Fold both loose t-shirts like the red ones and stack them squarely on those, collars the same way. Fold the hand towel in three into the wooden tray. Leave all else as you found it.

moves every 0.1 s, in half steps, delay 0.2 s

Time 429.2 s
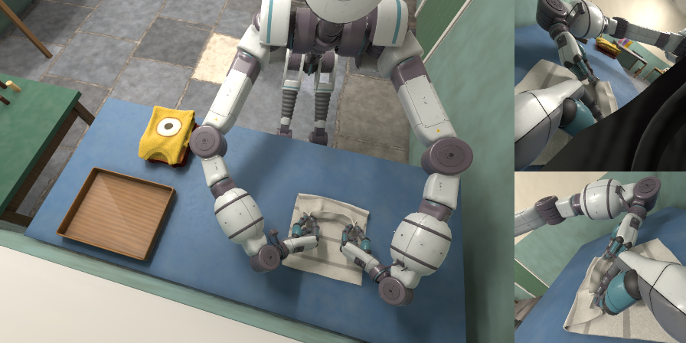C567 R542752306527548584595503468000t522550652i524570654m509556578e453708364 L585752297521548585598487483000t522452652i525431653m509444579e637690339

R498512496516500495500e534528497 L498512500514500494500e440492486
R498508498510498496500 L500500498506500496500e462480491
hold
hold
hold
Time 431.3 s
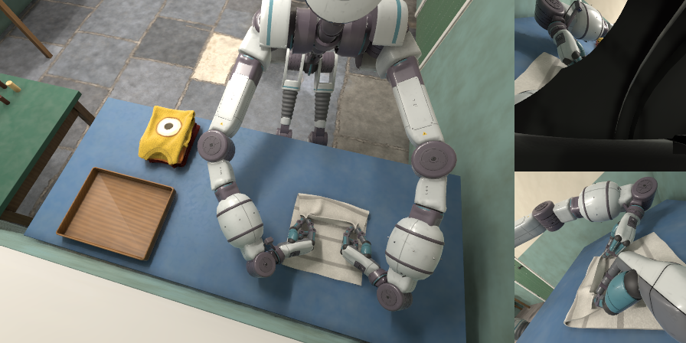C567 R539754304527544586595503468000t522549652i524570654m509556578e455710365 L586754295522546586597487482000t522453652i525431653m509444579e633688338

R492500496t500505498i501493498m500500502 L506500492t501493498i501507498m500500502e498512502
R492500496t500498500i500499500m500499505 L506502494t499499500i499500500m500500507e498514502
R492502498t500490501i499506501m500499512 L506502494t499508501i498492501m500502512e496514502
R490500498t499493502i499504501m500499507 L506500494t500505501i499495501e496512502
R492500498t500491501i499507501m500500504 L504498494t500508501i499491501m499501508e496510502
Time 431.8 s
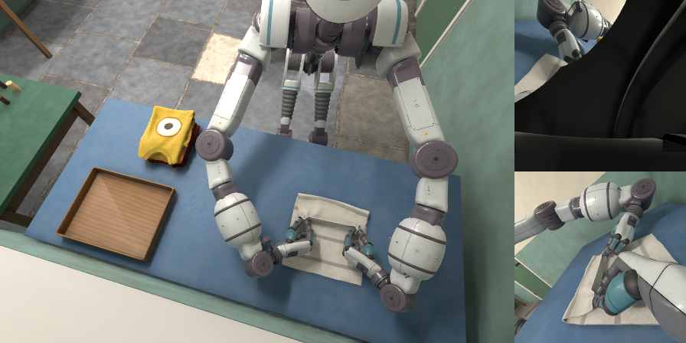C567 R537754304527546585595503468000t522547652i524571654m509555584e454710365 L588754294522547585598487482000t521455653i524429654m509445585e633690338

R492500496t500492500i499507500m500500503 L506500494t500507500i499492500e496512502
R496500498t500491500i499508500 Lt500509500i499491500
hold
Rm500500503
hold
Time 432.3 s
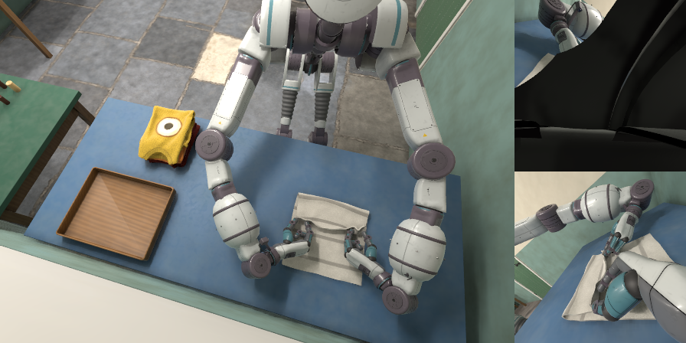C567 R535754303527546585595503468014t521534653i523582655m509554591e454710365 L589754292522547585598487482015t521467653i523417655m508446593e632692338

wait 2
R498496490494500502500t500499500i500501500 L498496490494500502500t500501500
R497492480488500504500 L497490480486500504500
R495486474482500505500t500498500i500502500 L495486474482500505500t500502500i499498500
R493488474482500505500t500499500i500501500 L495488474480500505500t500501500i499499500
R493486472480500505500t500498500i499502500 L493488472480500505500t500502500i499498500
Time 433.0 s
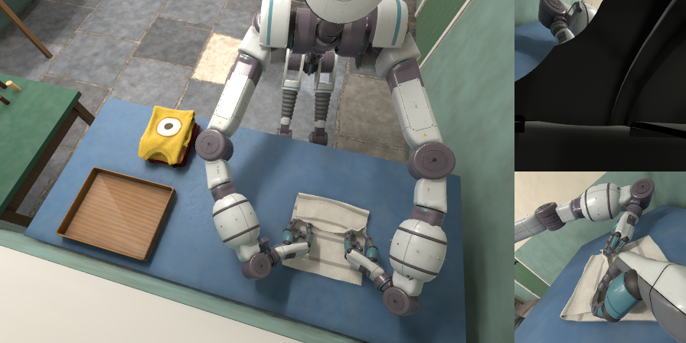C567 R535753300526550582595502468017t521532653i523584655m509554593e455708364 L589753290521552582598487483017t521468653i523416655m508446593e632690338

R493488472480500505500t500499500i499500500 L493486470480500505500t500501500i500499500
R493486470478500505500t500498500i499502500e494470494 L493486470480502507500t500502500i500498500
R493486472478498505500t500499500i500501500 L495486472478504509500t500501500
R495484474476498505500t501498500i500502500 L493484472478504509500t500502500i499498500
R497482476476496505500t501500500i500500499 L493482474478504509500t500501500
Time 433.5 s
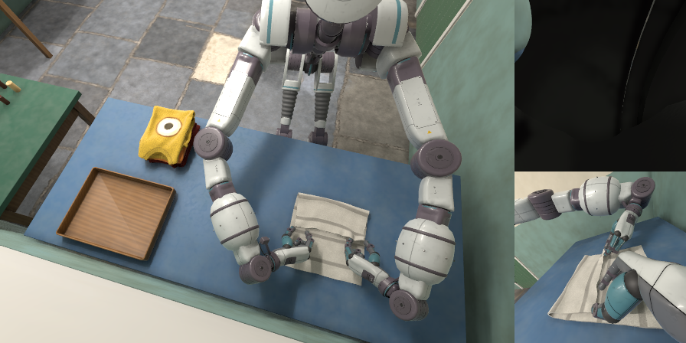C567 R533750293524565572595501468020t521530653i522586655m509554593e454701362 L587750282518567572598490484020t521470653i523414655m508446593e633685337

R495482476476496503500t501498500i500502500 L491480474478506511500t500502500i499498500e510472500
R495482476476496503500t500499500i500501500 L491482474476506511500t500501500i500499500e514470500
R495484476474496503500t500498500i500502500 L491484474476506511500t500502500i500498499
R497486478474496503500 L493486474478504511500t500501500
R497488478476496503500t500498500i500502500 L493488474478504511500t501502500i500498500
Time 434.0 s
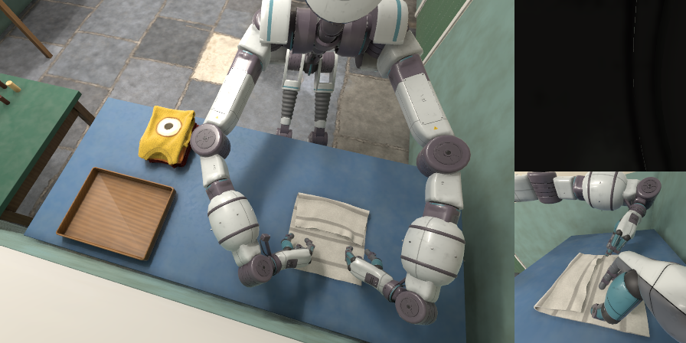C567 R531747286519580557596498471022t522528653i522588655m509554593e453696361 L584746274515581556598495482023t521472653i522412655m508446593e635679337

R495490476476496503500 L493490474478506511500
R495494476476496503500 L491494474478506509500t500501500
R493498476476496505500 L491498474478506509500
R493504476476496505500e490486502 L491502474478506509500
R495508478478496503500e490486502 L491508474478508507500
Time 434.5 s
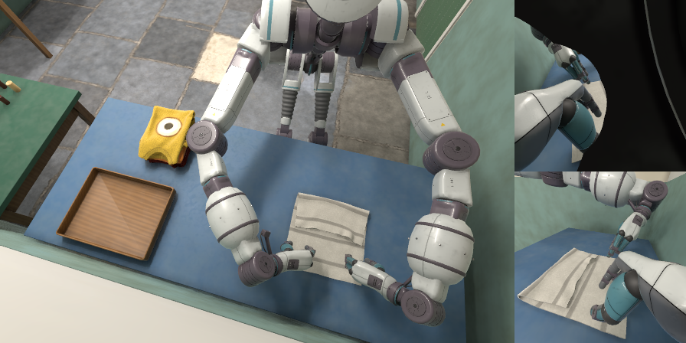C567 R530745279514591540597495476025t522527653i523589655m509554593e451693362 L582744267509592539597500478025t521474653i522410655m508446593e638676338

R497514478478496503500e492496504 L491512476480506507500
R497514478478496503500 L491512476480506507500
R495514478480496503500 L493514476480506507500e506498500
R495514480480496503500 L493512478480506507500e508494500
R495512482482496503500 L493510480482506505500
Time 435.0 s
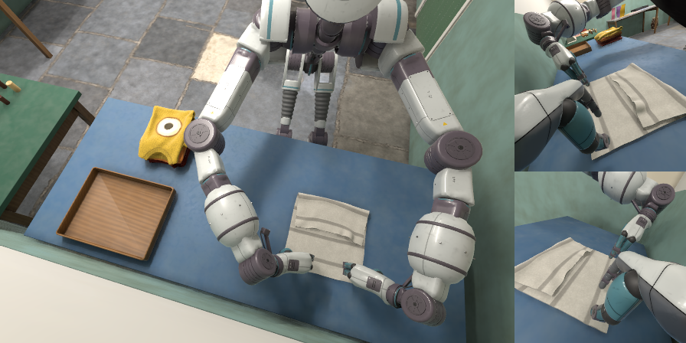C567 R529748272510597522598495480025t522526653i523589655m509554593e449692362 L580747260504598521596502472025t521474653i522410655m508446593e639676338

R497512484484498503500 L495510482484506505500
R498506490490498502500 L494508490
R498504496
hold
hold
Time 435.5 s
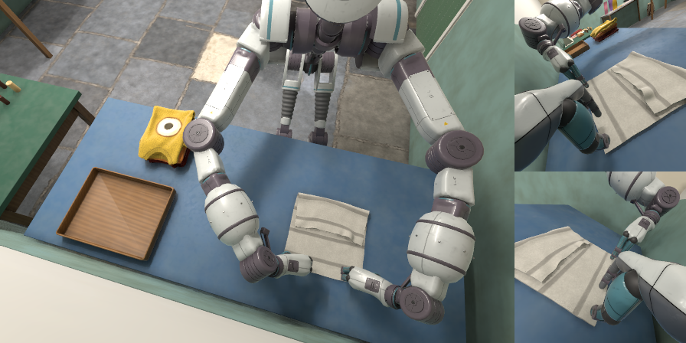C567 R528750268507599510599495484025t522526653i523589655m509554593e448692363 L578749255501600509595502468025t521474653i522410655m508446593e640676338

R500506500500500502500 L500506498
R500514498 L500512498
R500520496500500502500 L498518498
R498520494500500502500 L500518496
R500516496500500504500 L500518496
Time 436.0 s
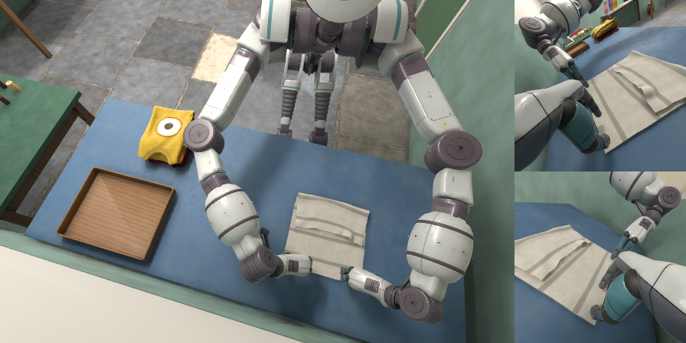C567 R528752268506599510599495484025t522526653i523589655m509554593e449693362 L578751255501600509595502467025t521474653i522410655m508446593e639678338

R500516496 L500518496
R500516496500500502500 L498518498
R498516496500500502500 L498516496
R498510498
Ri499500500
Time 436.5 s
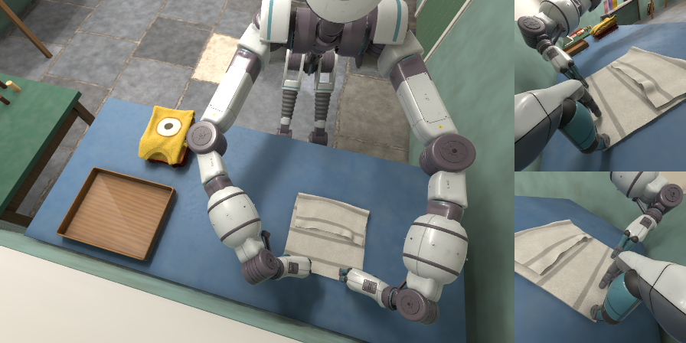C567 R527756266504599510599497484025t522527653i523589655m509554593e451695362 L578755254501600509595502468025t521474653i522410655m508446593e636681338

Rt498499500
L500504498
R500508498
L498504500500500502500i499500500
R502508498t498501500i500498500 L496502500t500499500i499502500
R504508498t499502500i500497500 L496504500t500497500i500503500m500500499
R504508498t500507499i501492499m500500498 L494504500t501491499i501509499m500500497
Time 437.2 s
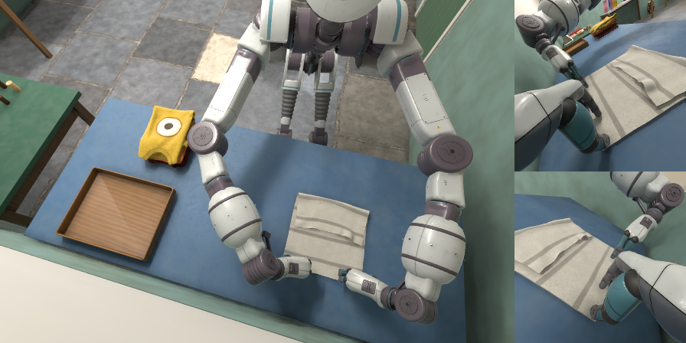C567 R527756266503599510599498484025t522526653i522589655m509554593e452695361 L577756254500600509595503468026t521474653i522410655m508446593e636681338

R504508498t501515497i502486497m500499496 L494504502t501483497i502516496m501501496
R504508498t501522495i503480495 Lt502477495i503523494m501500496
R504508498t501522495i503479494m500500496 L498502500t501480495i503520495m500500496
R504506498t501517496m500500496 L496502500t501486496i502513496m500500496
R504502500t500511497i501491497m500500496 Li501506499m500500496
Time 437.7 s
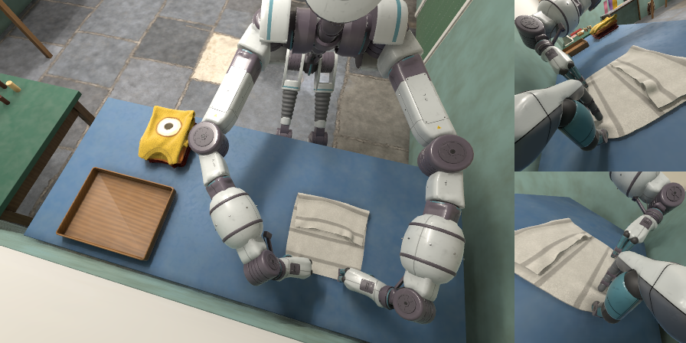C567 R529757266503599510599498484001t523541650i524573652m509553589e453695361 L576756254500600509595503468000t523455650i525429651m509446589e637681338

R504502500t500511497i501490497m500500496 L494500502t500498500i500502500m500500496
R506502498i502489497m500500496 Lt500500501i500500501m500500496
Rt501512497i502488497m500500496 L496500502t500497500i500503500m500500496
R506504498i502487496m500500496e504494496 L496502500t500495500i500504500m500500496
Rt500514495i502486495m500501497 L494502500t501493498i501507498m500499497
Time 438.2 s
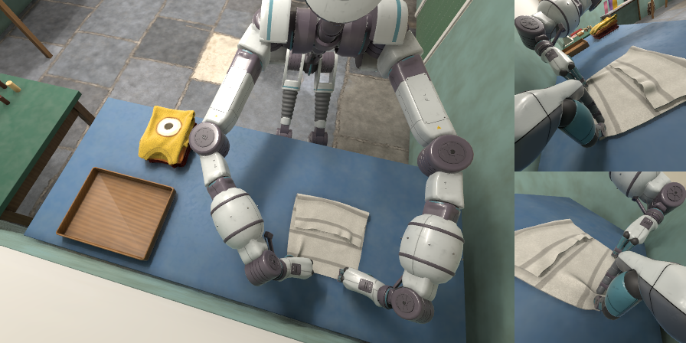C567 R530757266504599510599498484000t523546650i525569652m509554583e453695361 L575756255500600509595503468000t522451650i525433651m509446583e637681338

R506504498t501516495i503485495 Lt501490497i502509497
Rm500502498 L496502502t501488496i502511496m500498499
R506504500t501517494i503484494 L496502502t501487495i502513495
R506504500t500518494i502483493 L496500502
Lt501487496
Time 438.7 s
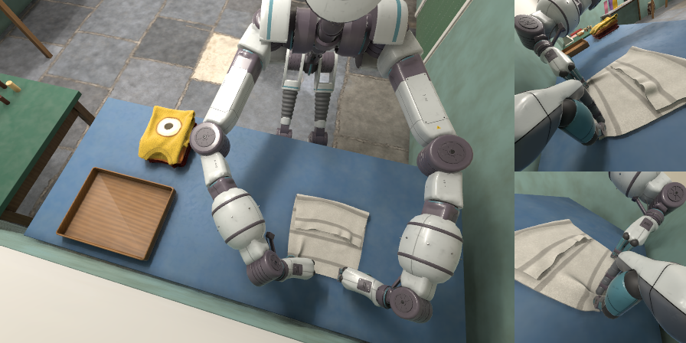C567 R531757265504599510599498484000t524546651i526568653m509556579e454694360 L574756255500600509595503468000t522449650i526435652m509444579e636681338

Rt500519494 Lt502488496i502512495
L500502498t502489497i502511496
Ri503482493 Lt502485494i503515494
Rt501519493 Lt502484494i503516494
Li503516493
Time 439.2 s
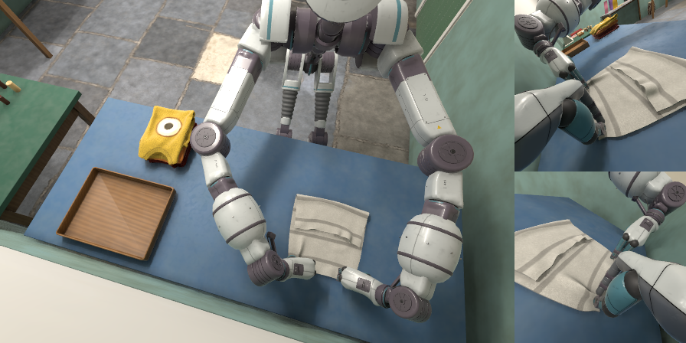C567 R531757266503599510599498484000t523547652i525569653m509556578e454694360 L574756255500600509595503468000t522449651i526435652m509444579e636681338

Ri503481493 Lt502484494i502516493
Lt502483494i502517493
Rt501520493i503481492
R500506500i503480492
Rt500521492 Lt502482493i503518492
Rt500521492
Lt503482493
Rt499522492
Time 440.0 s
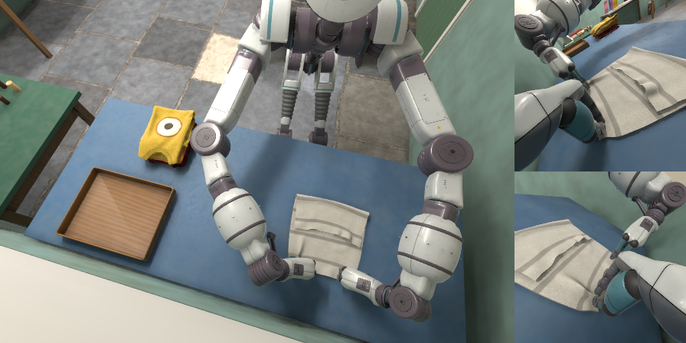C567 R531757265504599510599498484000t525546652i529568654m509556578e454694360 L574756255500600509595503468000t521449651i525435653m509444579e636681338

Ri499480491
hold
hold
L500504498
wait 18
L502502498498500500500
L504502498494498500500t502486495i502514494m500501502
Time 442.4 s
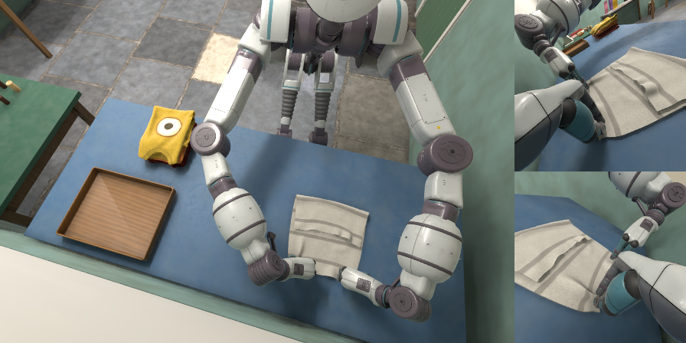C567 R531757266504599510599498484000t522546652i525568654m509556578e454694360 L574756255500600509595503468000t521449651i525435653m509444579e636681338

L506502498492498502500t501498499i500502499m500504505
L508504500492498502500t500506502i499494502m500501511e532490507
L508504498492500502500t500511502i498489502m500500507e526488507
L506502498492500502500t500509502i499491502m500500505
Ri504479491 L506504498494498502500t500512501i498488501m500500505
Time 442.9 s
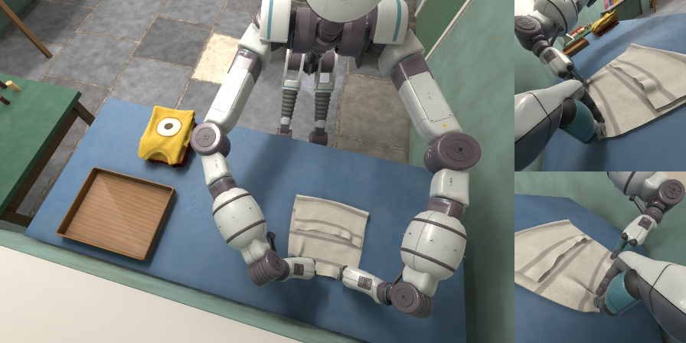C567 R531757266504599510599498484000t522546652i525568654m509556578e454694360 L575756255500600503595501469000t521452652i525431654m509446588e642679339

L508504498494498502500t500508501i499493501m500500503
L506506498492498504500t501510501i499491500m500500503
L506504498492500502500i499492501m500499502
L506506498492500502500t500511500i498489500
L506506498494498502500t500510501
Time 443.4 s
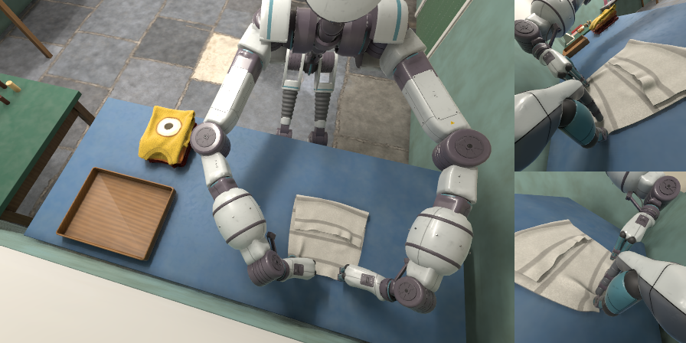C567 R531757265504599509599498484000t523547652i526568654m509556578e454694360 L576756254498600496595501470007t522462653i524422654m509446592e649678341

L506506498494498502500t500510500i499489500
L504504498494498502500i498487500
L500504498494500502500i498485500
Lt500501500
L500506498t500499500
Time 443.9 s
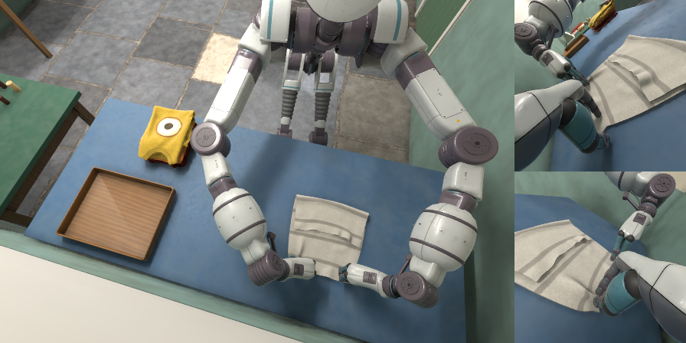C567 R531757265504599509599498484000t523547652i526568654m509556578e454694360 L578756254496599490596501471028t522475653i522407654m509445593e653678343

L500508498i500498500
L498508498i500501500
L498510500i500502501
Li500504501
Li500504501
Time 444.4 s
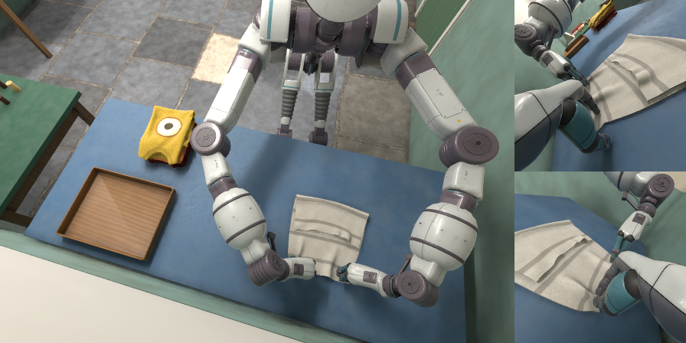C567 R531757266504599509599498484000t523547652i526568654m509556578e454694360 L578756254496599490595501470030t522475653i521403654m509445593e654678343

L500510498i501505500
Li501505500
Li501506500
Li501506500
Li501507500
Li501507499
hold
Li501506499
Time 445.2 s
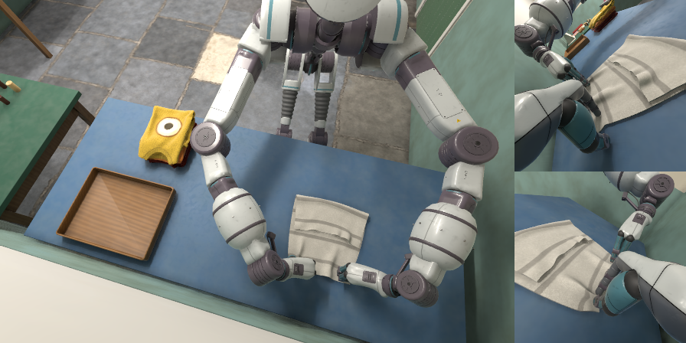C567 R531757266504599509599498484000t523547652i526568654m509556578e454694360 L577756254495599490595502470027t522474653i522409655m509445593e653679343

hold
hold
Li500503500
Lt499500500
Li500502500
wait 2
L502502498
L500492498500502498500
L500482498500504498500
L498476498500504498500i500501500
L494482500500504500500i500498500e494486496
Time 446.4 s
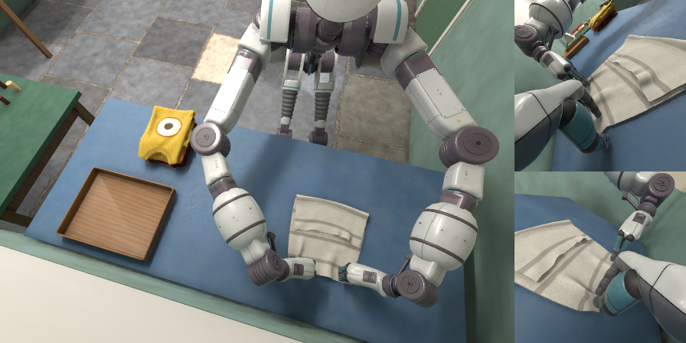C567 R531757265504599510599498484000t523547652i526568654m509556578e454694360 L577755254496599490595501469024t521474653i522413654m509445593e653678343

L488492500
L480500499
L470500499
L466500501
L466500501
